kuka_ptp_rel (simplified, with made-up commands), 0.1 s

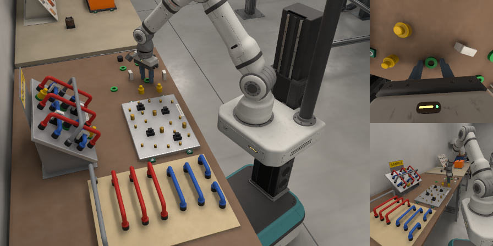R joints 68 32 107 0 41 -77, 255 -480 8, 0 -1 -100, 17 -99 0, 44. Torso joints 453. Base. Camera 1025 783 978, -47 -60 -64, -79 62 0

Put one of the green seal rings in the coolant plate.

PTP_REL {A1 -0.04, A2 -0.02, A3 -0.04, A4 -0.03, A5 0.09, A6 0.06}
GRIP(29.1)
